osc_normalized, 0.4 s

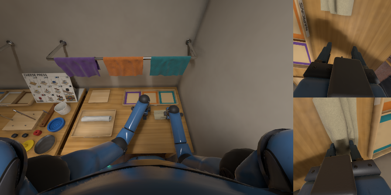R 504 -204 29, 29 -1 -96, 96 -2 29, 45. L 489 2 85, 0 0 -100, -100 3 0, 66. Base. Camera 104 -2 857, 59 -2 -80, -3 -100 0

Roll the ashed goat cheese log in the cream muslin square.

[-0.035, -0.005, 0.000, 0.002, 0.046, 0.000, 0.18, 0.000, 0.000, 0.000, 0.000, 0.000, 0.000, -0.40, 0.000, 0.000, 0.000]
